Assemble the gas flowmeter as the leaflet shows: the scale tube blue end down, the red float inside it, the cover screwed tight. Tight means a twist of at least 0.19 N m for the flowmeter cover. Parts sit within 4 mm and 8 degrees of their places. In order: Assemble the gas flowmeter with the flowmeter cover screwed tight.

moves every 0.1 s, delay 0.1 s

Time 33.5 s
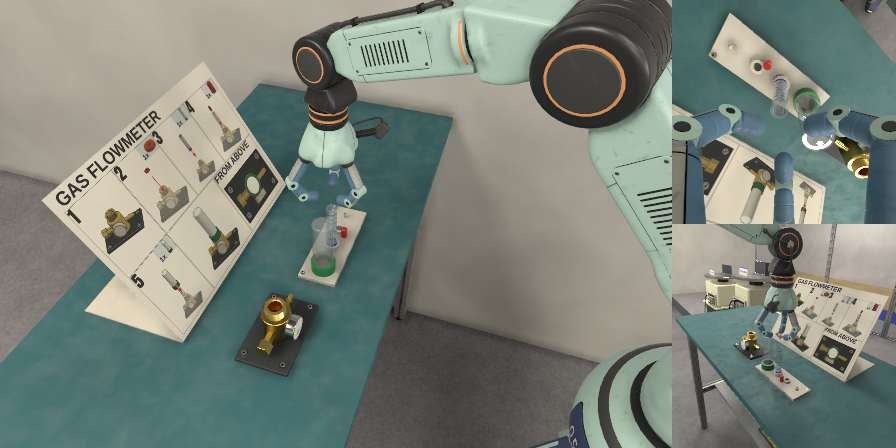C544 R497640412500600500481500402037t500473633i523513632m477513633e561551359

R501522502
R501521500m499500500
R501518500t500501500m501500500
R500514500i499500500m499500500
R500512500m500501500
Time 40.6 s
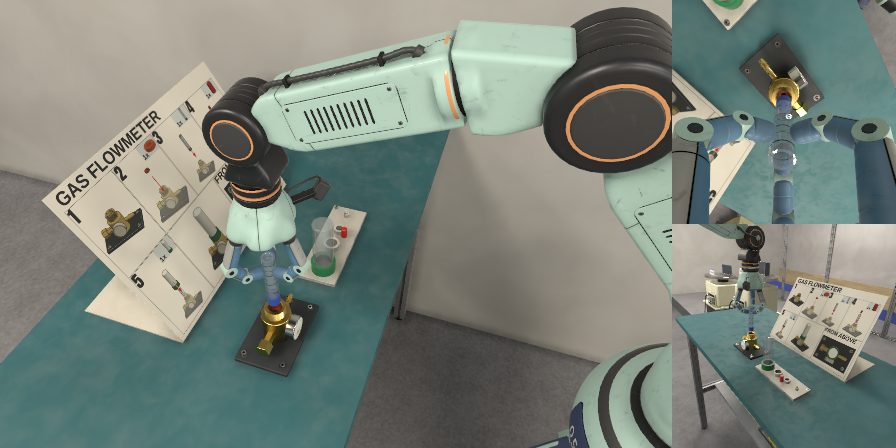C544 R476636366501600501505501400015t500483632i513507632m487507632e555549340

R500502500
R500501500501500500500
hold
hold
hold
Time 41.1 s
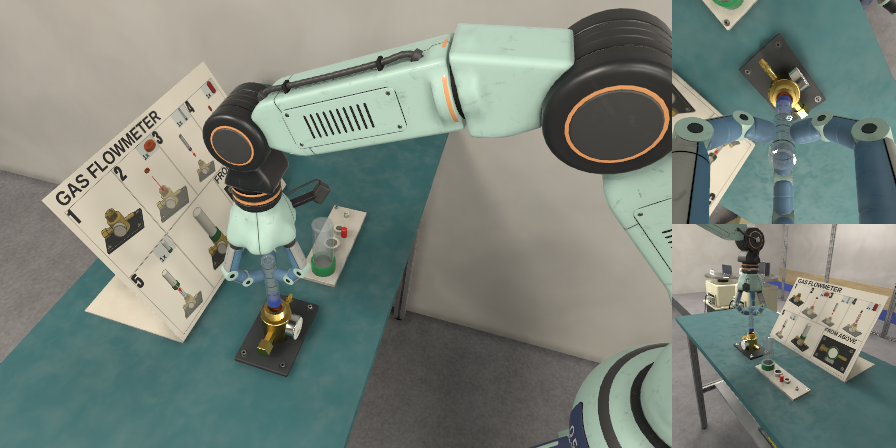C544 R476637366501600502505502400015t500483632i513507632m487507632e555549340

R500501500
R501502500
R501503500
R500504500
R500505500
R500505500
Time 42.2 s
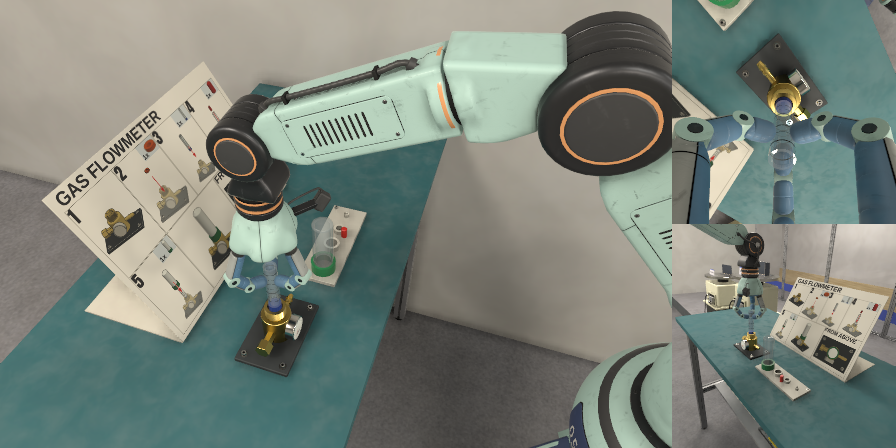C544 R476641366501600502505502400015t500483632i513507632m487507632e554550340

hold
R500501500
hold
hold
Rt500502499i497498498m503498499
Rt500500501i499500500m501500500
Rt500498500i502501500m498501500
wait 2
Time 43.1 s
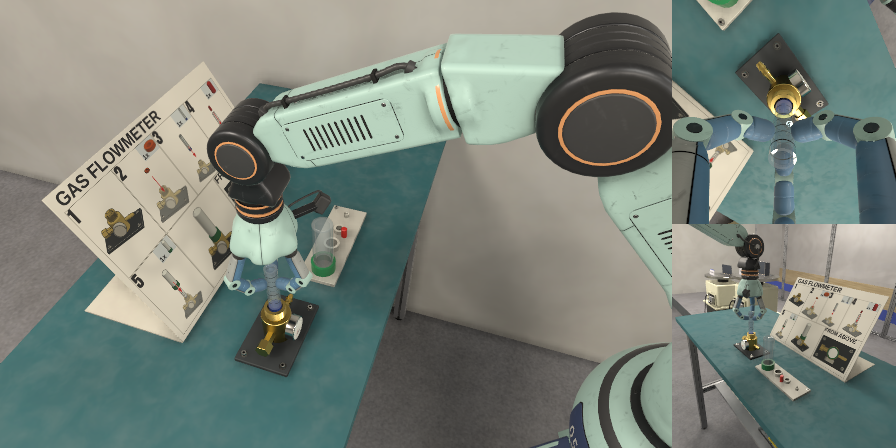C544 R476642366501600502505502400018t500482632i515508632m486508632e554550340

hold
Rt500497500i503501500m497502500
hold
Ri503502500m497502500
hold
R500499500t500496501i504503501m496502501
Rm496502501
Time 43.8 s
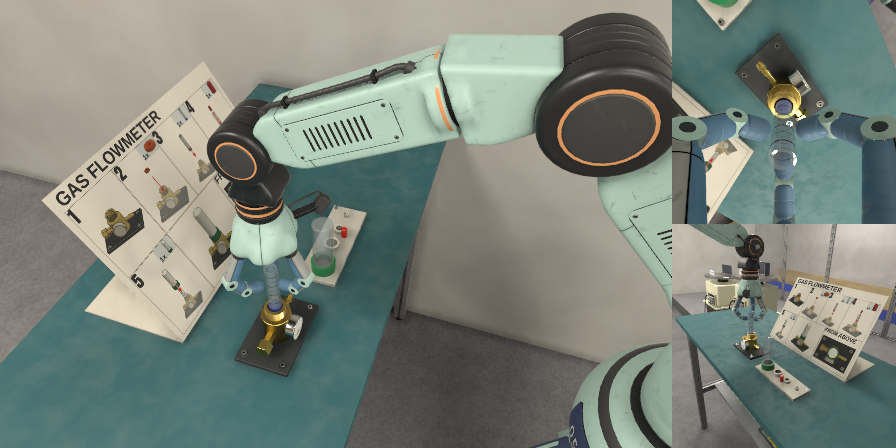C544 R476642366501600502505502400026t500478632i518510632m482510632e554550340

R500498500i503502501
R500496500t500499500
R500493500
R500490500i500501500
R500487500i501501500m499501500
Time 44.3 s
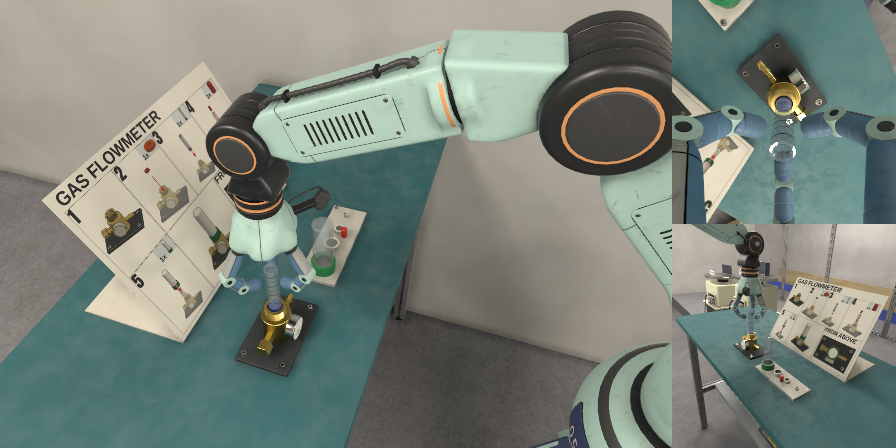C544 R476639366501600502505502400034t500475633i522512633m479512633e555550340

R500486500
R500486500
R500486500
R500488500t500499500
R500492500
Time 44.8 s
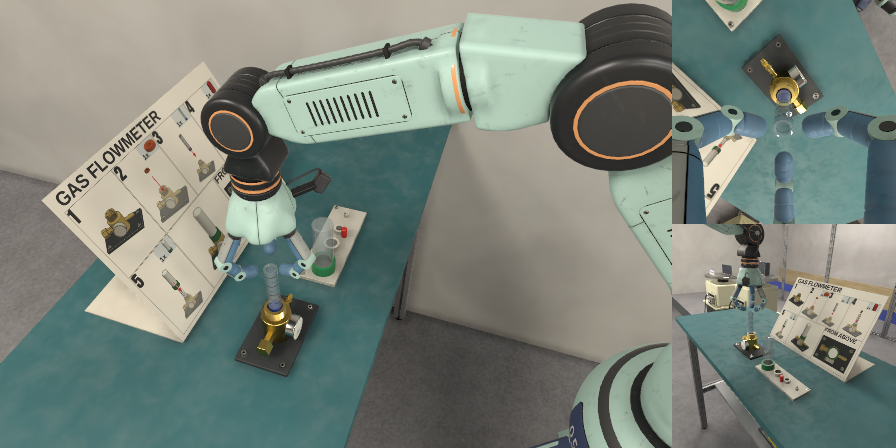C544 R476632366500600502505502400035t500475633i522513633m478513633e556548340

R500496500
hold
hold
R500498500
R500497501
R501495503
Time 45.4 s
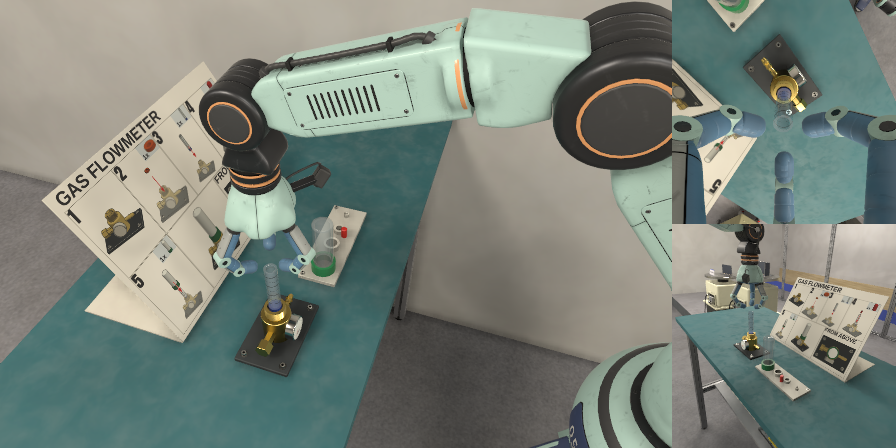C544 R476630366501600502505502400036t500474633i523513633m478513633e557548340

R502493505500501500500t500501500i499500500m501499500
R504493508500503500500
R506494511500504500500
R507495515500505500500t500503499i497498498m503498498
R508495517500506500500t500500499i499500500m501500500
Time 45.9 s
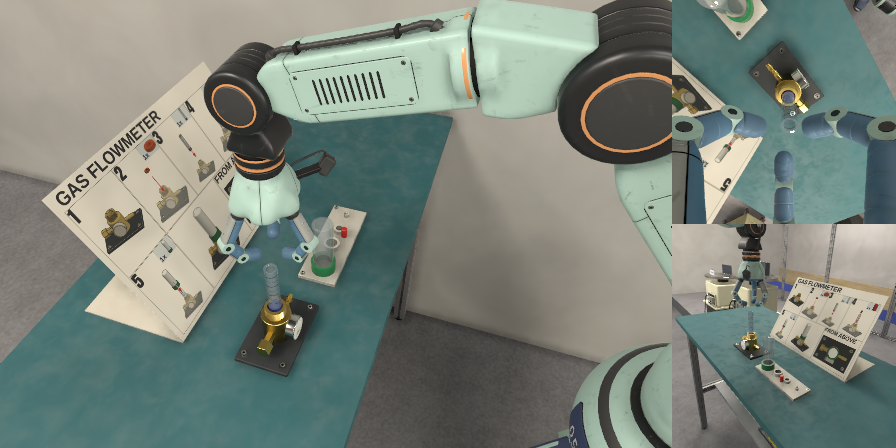C544 R478627369501600502501502400034t500475633i522513633m479512633e558547341

R510497519500507500500t500502499i497498499m503498499
R511499521500508500500t500499501i501500501m499500501
R512499523500509501500t500502500i498499499m502499499
R513500524500509500500t500502501i499500501m500500501
R513501525499509500500t500502499i498499499m503499499
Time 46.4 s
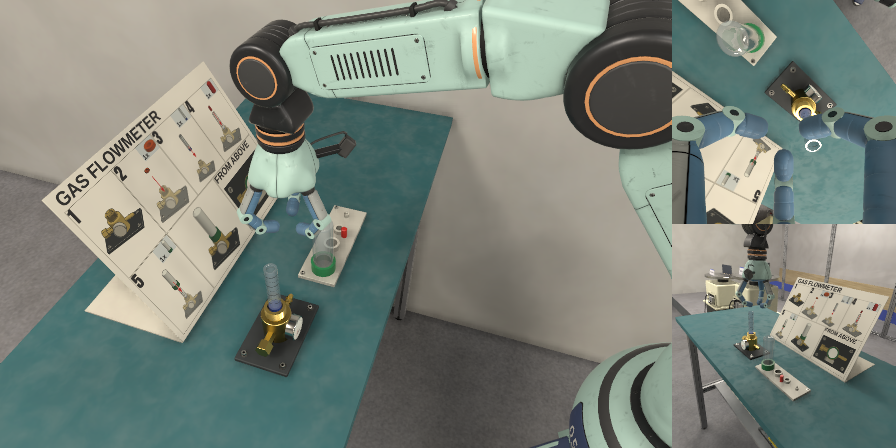C544 R483625380500600501487501401030t500476632i520511632m480511632e561546344

R513502527500509500500t500499500i501500500m500500501
R514504528500509500500t500502499i498498499m503498499
R514505528500509500500t500502501i499499501m500500501
R514506529500509500500t500502500i498499500m502499499
R514508529500508500500t500499501i501501501m500500501
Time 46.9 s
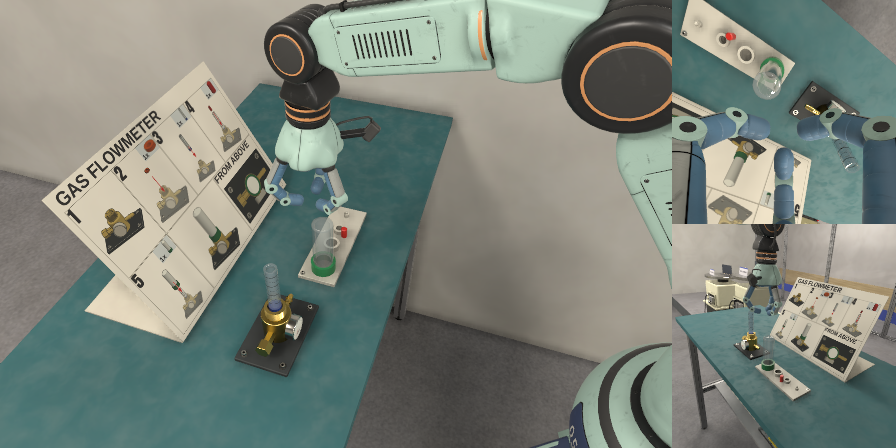C544 R491627395500600500470500405025t500479632i518510632m483510632e563546350

R514510528500507500500t500502499i498499499m503498499
R513512528500507500500t500499500i500500501m500500501
R512515526501506500500t500501500
R512518523501505500500
R511522520500504500500
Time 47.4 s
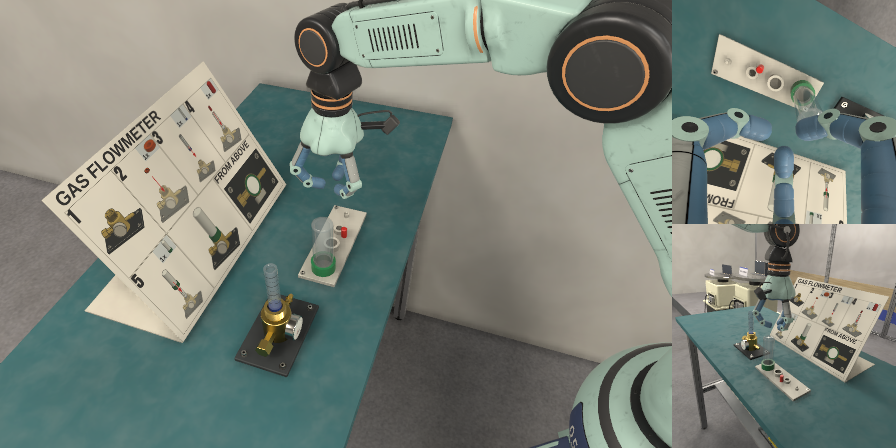C544 R498633411500600500457500410024t500479632i517510633m484509633e563548357

R509525517500503500500
R506528513
R504529508
R503528505
R502527503
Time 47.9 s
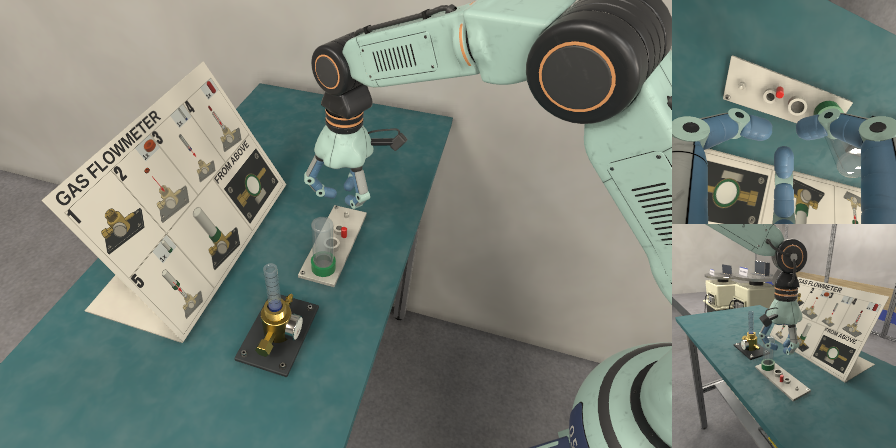C544 R503647419500600500453500412024t500480632i518510633m483510633e561553363

R501525502
R500524501
R500523500
R500521500
R500517500
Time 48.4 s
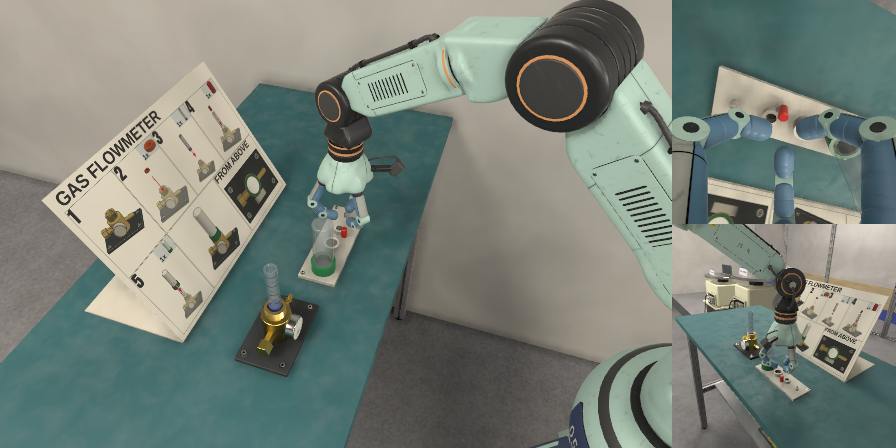C544 R503661420500600500453500412024t500480632i518510633m483510633e558557366

R500516500
R500513500
R500510500
R500507500
R500504500
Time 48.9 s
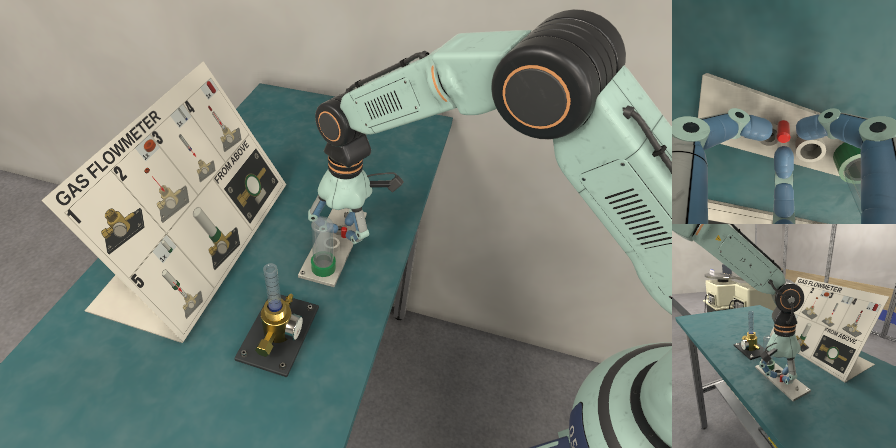C544 R503669420500600500453500412024t500480632i518510633m483510633e556560368

hold
hold
R499500500
hold
R500500500t500505501i495497500m505497500
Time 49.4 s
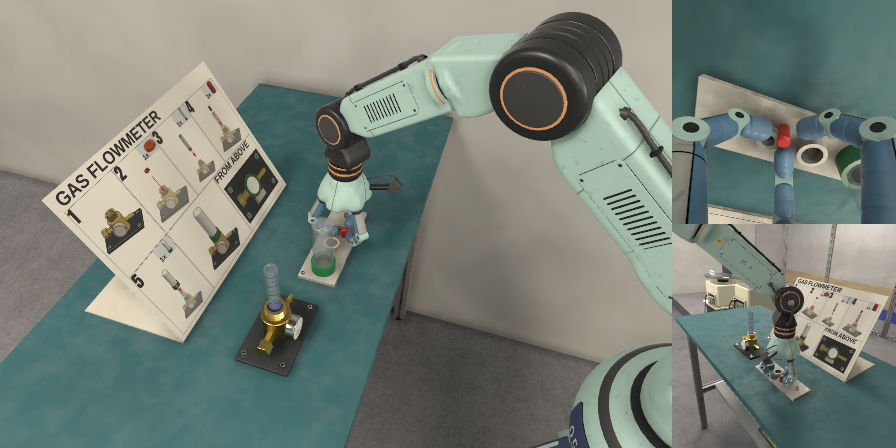C544 R503670420500600500453500412024t500480632i518510633m483510633e556561368

Rt500505501
Rt500505500i495497500
Rt500505499i495497499m505497499
Rt500505500i495497500m505497500
Rt500504500i495497500
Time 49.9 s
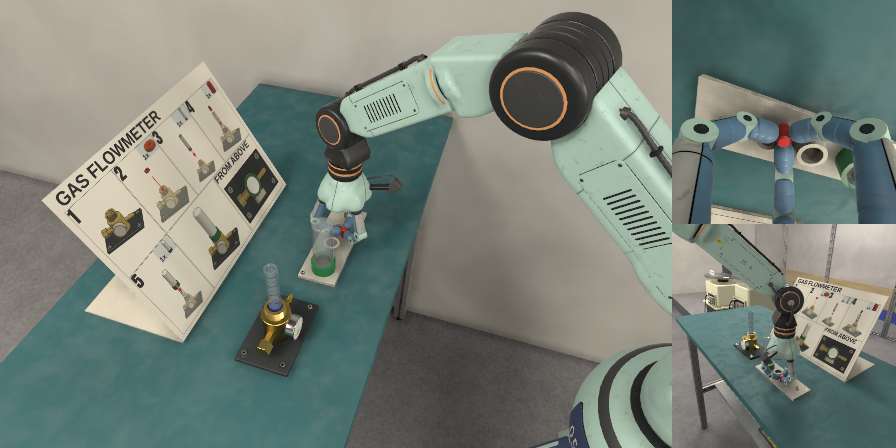C544 R503670420500600500453500412010t500487633i512507633m489506633e556561368

Rt500500499i498499498m502499498
Rt500502497i496498496m504498496
Ri495497495m505497495
Ri496498497m504498497
hold
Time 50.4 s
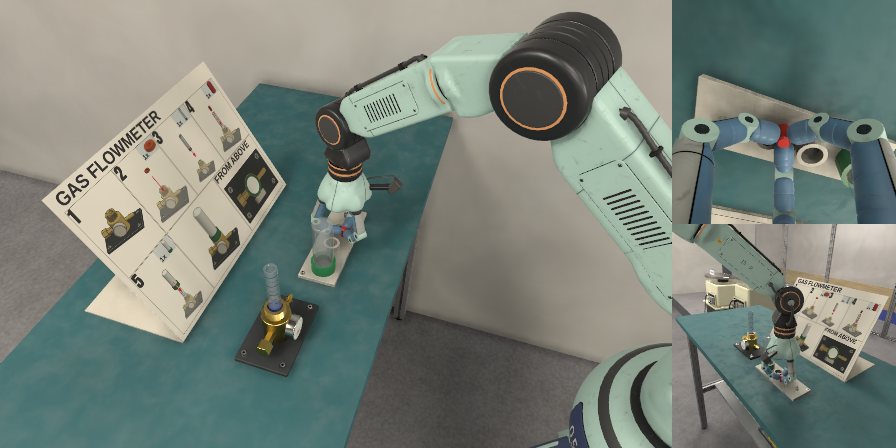C544 R503670420500600500453500412008t500487632i510506632m490505632e556561368

hold
R500499500
R500497500
R500494500
R500491500
R500488500
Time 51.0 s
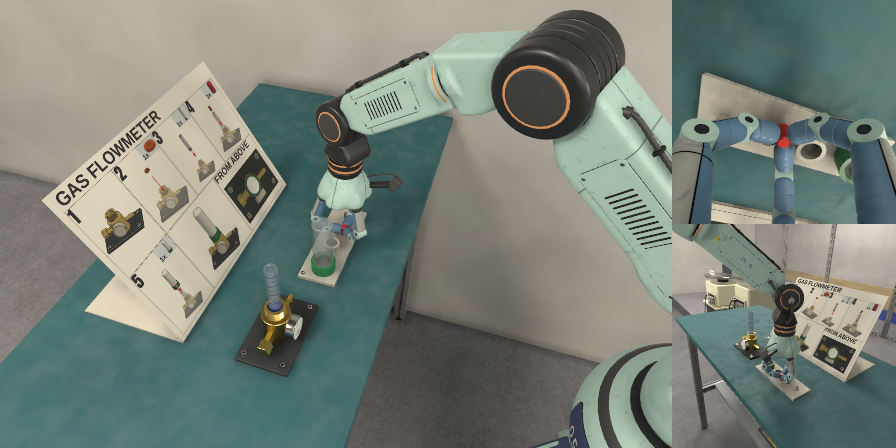C544 R503668420500600500453500412008t500487632i510506632m490505632e556560368

R500486501
R500484501
R500482500
R500479499
R500477499
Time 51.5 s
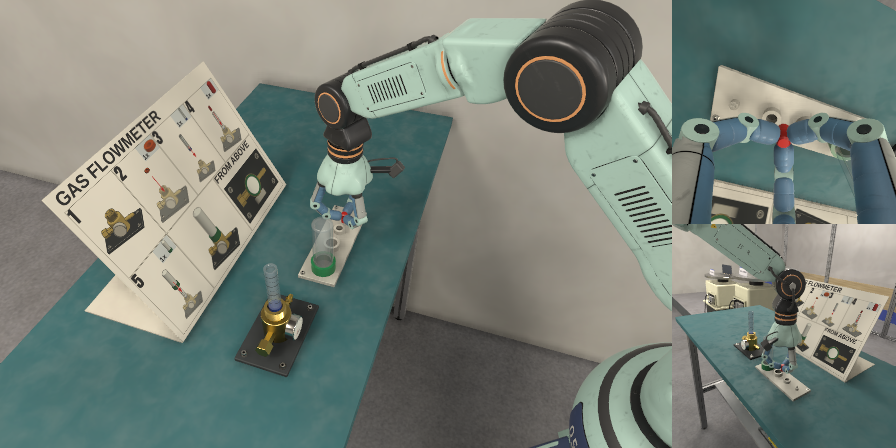C544 R503659420500600500453500412008t500487632i510506632m490505632e558557366

R500475499
R499474499
R498472497
R497473494
R495472491
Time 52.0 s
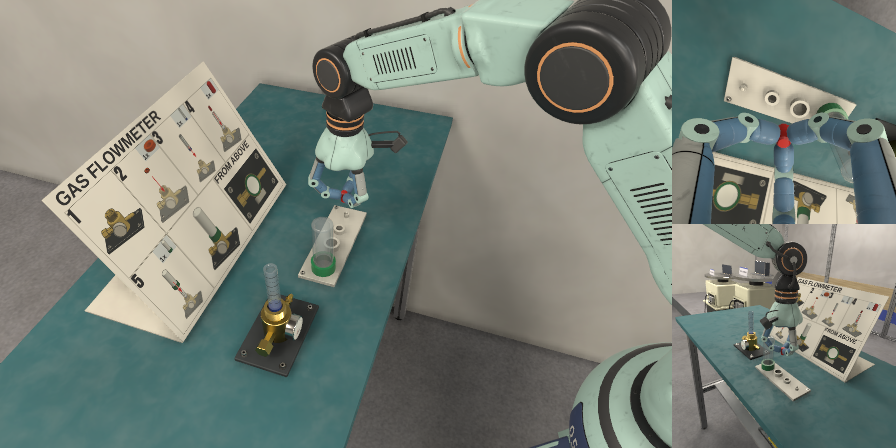C544 R503645419500600500453500412008t500487632i510506632m490505632e562552363

R494473488500499500500
R491474484500497500500
R490477480499495500500
R490481478499494500500
R488483475500493500500
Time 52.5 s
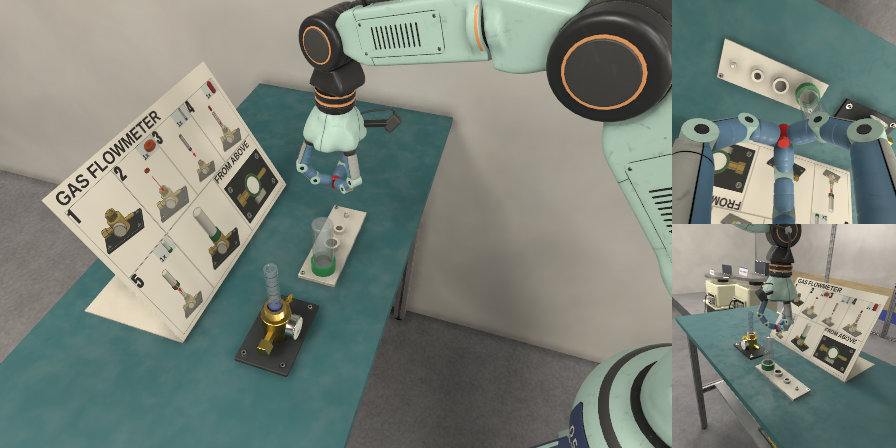C544 R498631410499600500458500409008t500487632i510506632m490505632e564548357

R487485473500492499500
R486488472500491500500
R485491472500491500500
R486492472500491500500
R485494471499490500500
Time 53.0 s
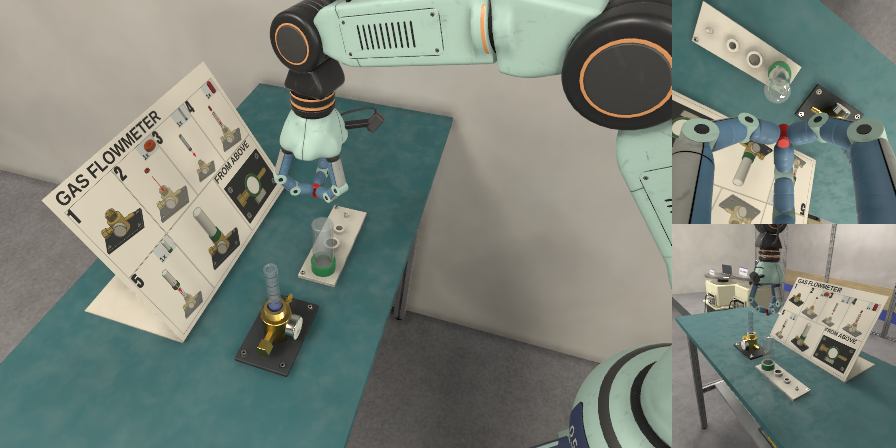C544 R491624396500600501473501404008t500487632i510506632m490505632e563546350

R485495471499489500500
R486497473500490500500
R487498474500490500500
R488500475499490500500
R488501476499491500500
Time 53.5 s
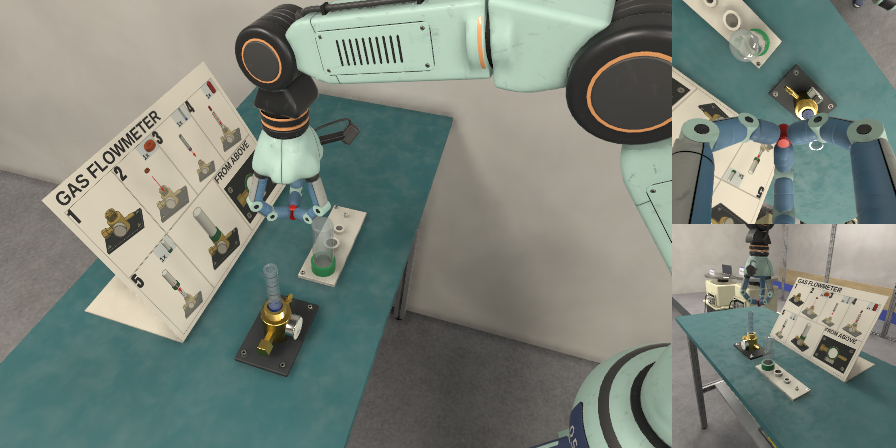C544 R483622380500600501492501400008t500487632i510506632m490505632e562545345

R489502478500492500500
R490503480500493501500
R491505482499494501500
R492507484499495500500
R494510488500497500500
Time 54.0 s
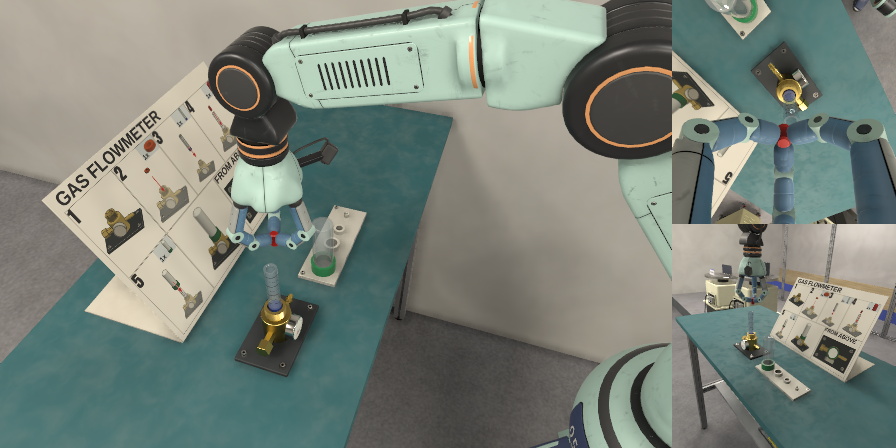C544 R478624369500600500506500400008t500487632i510506632m490505632e559546341

R496511492500498500500
R499511496
R500510499
R500507499
R500504499i497497497m503497497
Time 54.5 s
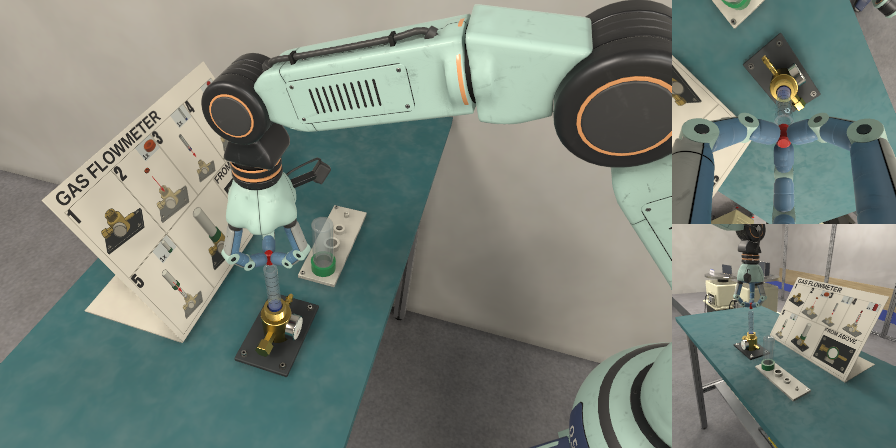C544 R476630366500600500509500400008t500487632i510506632m490505632e557548340

hold
hold
hold
R499501500
hold
